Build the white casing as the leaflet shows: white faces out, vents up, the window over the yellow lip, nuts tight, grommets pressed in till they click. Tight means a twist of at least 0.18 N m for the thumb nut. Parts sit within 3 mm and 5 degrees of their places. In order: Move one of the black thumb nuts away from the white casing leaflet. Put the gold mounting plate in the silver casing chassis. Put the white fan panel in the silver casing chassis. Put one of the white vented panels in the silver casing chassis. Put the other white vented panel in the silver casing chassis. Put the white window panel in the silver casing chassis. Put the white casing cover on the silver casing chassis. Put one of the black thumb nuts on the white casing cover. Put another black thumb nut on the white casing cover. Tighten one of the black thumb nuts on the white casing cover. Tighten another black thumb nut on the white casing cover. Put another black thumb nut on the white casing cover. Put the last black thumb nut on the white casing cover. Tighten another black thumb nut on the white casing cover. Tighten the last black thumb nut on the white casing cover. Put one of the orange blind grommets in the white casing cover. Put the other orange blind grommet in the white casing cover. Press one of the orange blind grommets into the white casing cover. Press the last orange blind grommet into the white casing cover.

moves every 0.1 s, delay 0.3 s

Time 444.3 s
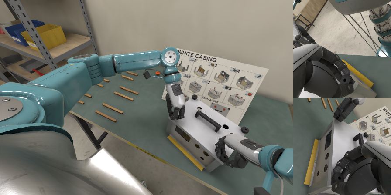C546 R563609287500600499485501599014t511531624i526560625m506561624e616566209 L526609330500600500468500595014t517468624i525439624m505440624e454562340 E539547

Rt517515496i497494498m500495498 Lt488477490m501503498
Rt517514496i497494498 Lt486478491m501502498
Rt513515496 Lt485478491
Rt504508498i499496499m500496499 Lt494489497i499508498m501501499
Rt497501500i500499500m500499500 Lt501500500i499500500m500501500
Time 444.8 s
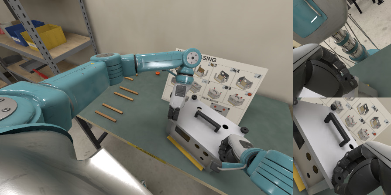C547 R562609287499600500543500590015t509531623i525560624m506561624e608574219 L527609330501600500527500596011t526467623i523437625m505444623e469560339 E539547

Rt497500500i500501500m500501500 Lt500501500i500499500m500499500
Rt498500499i500501499m500502499 Lt499501500i500498500m500498500
R500500500500501500500t499500499i500502499m500503499 Lt499501500i500498500m500496500
Rt499499499i500503500m500503500 Lt499502500i500497500m500495500
Rt501496500i500506501m500505501 Lt494506500i500496500m501490501
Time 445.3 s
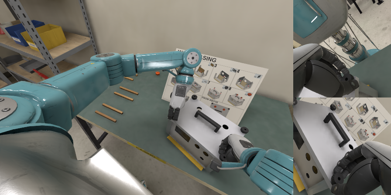C546 R563609287500600500544500590019t511528624i525561625m506562625e608574219 L527609330501600500527500596014t528469623i523435625m505444623e469560339 E539547

Rt503496501i499505501 Lt491506500i501497500m501489501
Rt504498501i499504501m500503501 Lt491504501i501499500m502491502
Ri499502500 Lt494502501m501497501
Rt502501500m500501500
Lt498500500
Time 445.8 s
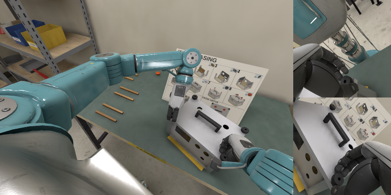C547 R563609287500600500545500590028t511524624i525567625m506567625e608574219 L526609330500600500528500596027t522474624i523431625m505433624e469560339 E539547

Lm500501500
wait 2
R500500500500477500500t501502500m500499500 L500500500500477500500t500498500
R499500500499454500500t501507499i500497500m500497500e523477470 L500500500500454500500t500493499i499503500m500502500e461504505
R500499499500445500500t500502500i500499500m500499500 L500500500500445500500t500498500i500501500m500501500
R500499500500447501500t500501500i500499500m500499500 L500500500499447500500i500501500m500501500
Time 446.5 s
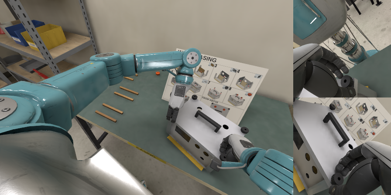C546 R563609287500600500544500590030t515524624i524569625m506569625e608574219 L526609330500600500528500596030t516476624i524431625m506431625e469560339 E539547

R501499501501465501500t500498500i500496500m500496500 L500499500499465499500t500502500i500504500m500504500
R501499501501486501500 L500499500499485499500t500501500
Rt500499500i500496500m500495500 Li500504500m500504500
Ri500501500m500501500 Li500504500m500504500
Rt501511498i499496499m500496499 Lt500496500i500501500m500501500
